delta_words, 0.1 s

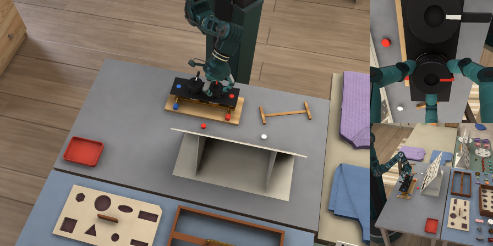R 76 1201 897, 0 100 0, 68 0 73, 49, tips 0 -33 152, 29 17 152, -28 16 152. Base. Camera 1321, -3 85 53, 100 3 0

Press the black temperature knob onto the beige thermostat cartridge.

R right 0 tipaway 0 close 15t500519493i477485489m522486490 B500500500
